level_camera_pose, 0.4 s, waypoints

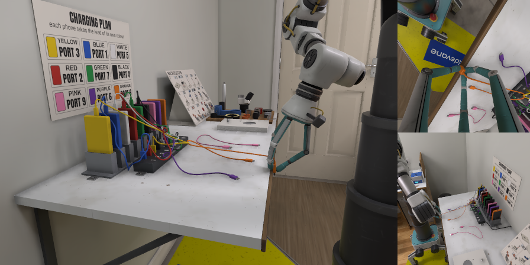R 201 272 674, -33 94 11, -89 -35 29, 5, tips 0 -15 199, 5 3 199, -4 3 199. Base. Camera 286, 0 25 97, 100 2 0
R550568418467594511411465529005t500500500i500500500m500500500 B500500500

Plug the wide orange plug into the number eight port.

R549561419467594511411465529000t500508498i492495497m508496497
